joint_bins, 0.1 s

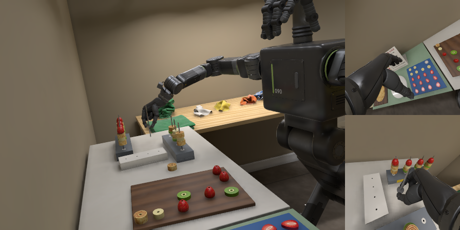R joints 79 92 -87 111 -128 49 -91, 457 -483 140, 31 26 -91, 70 -71 4, 9, tips 15 30 124, 16 64 125, 6 45 63, -10 43 56, -22 42 51. L joints 118 62 -56 104 91 -115 40, 361 327 484, 0 0 -100, -100 1 0, 96, tips 15 12 123, 21 -106 124, 4 -106 125, -13 -107 122, -28 -104 102. Torso joints 335. Base. Camera 785 761 480, -33 -91 -23, -92 37 -13

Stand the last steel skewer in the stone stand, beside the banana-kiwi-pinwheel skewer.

124 141 126 133 129 118 124 0 128 128 128 128 128 128 128 128 128 128 128 128 128 128 128 128 128 128 128 128 128 128 255 128 128 128 128 128 128 128 128 128 128 128 128 128 128 128 128 128 128 128
